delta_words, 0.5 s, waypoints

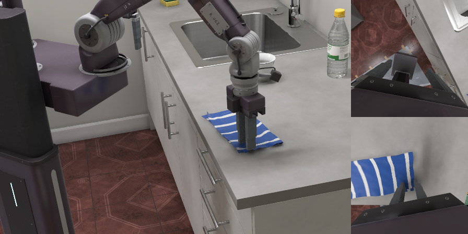R 119 763 1313, 0 100 0, 42 0 -91, 29. L -231 659 1847, 0 100 0, 83 0 -55, 110. Camera 787, -4 46 89, 100 9 0

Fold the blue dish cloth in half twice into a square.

R down 13 away 2 tipaway 0 L right 0 tipaway 0
